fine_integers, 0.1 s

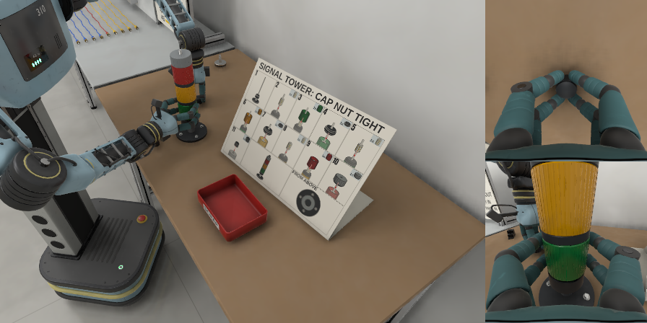R 437 109 100, 48 88 0, 88 -48 0, 49, tips 18 -32 131, 19 33 131, -19 33 131, -19 -32 131. L 419 287 18, 0 0 -100, -20 98 0, 5, tips 19 11 130, 19 -11 130, -19 -9 130, -19 10 130. Base. Camera 724 -711 691, -10 71 -70, 99 14 0
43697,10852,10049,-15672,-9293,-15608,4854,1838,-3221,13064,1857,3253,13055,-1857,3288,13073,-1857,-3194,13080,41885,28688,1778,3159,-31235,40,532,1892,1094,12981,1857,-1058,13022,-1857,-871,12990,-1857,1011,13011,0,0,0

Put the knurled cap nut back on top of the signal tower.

43678,10804,9639,-15693,-9305,-15606,3384,1850,18,12038,1657,-1644,10256,-2057,-1704,10573,-2057,1714,10279,41865,28669,1806,3158,-31237,40,0,1882,732,12932,1857,-552,12847,-1857,-345,12795,-1857,539,12848,-6,3,-4
